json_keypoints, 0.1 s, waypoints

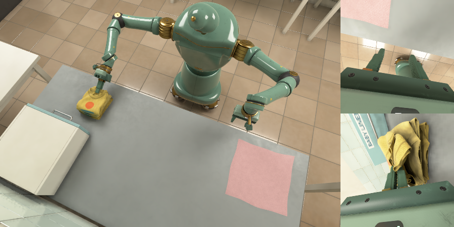R 692 -463 72, 93 3 -36, -36 2 -93, 4. L 591 341 109, 6 0 -100, 0 -100 0, 60. Base. Camera 1045 160 1060, -35 -16 -92, -38 92 -2
{"right": {"points": [579.9, -466.4, 115.5, 696.2, -463.6, 83.4, 687.5, -463.0, 61.0]}, "left": {"points": [583.7, 341.6, 228.5, 590.8, 301.2, 108.8, 590.6, 381.5, 108.7]}, "base": [0.0, 0.0, 0.000]}

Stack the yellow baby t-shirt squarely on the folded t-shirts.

{"right": {"points": [582.8, -471.8, 108.6, 698.0, -469.0, 73.6, 690.3, -468.5, 54.3]}, "left": {"points": [583.5, 340.6, 229.0, 591.5, 301.0, 109.0, 590.8, 381.4, 109.4]}, "base": [-0.6, -0.2, 0.000]}
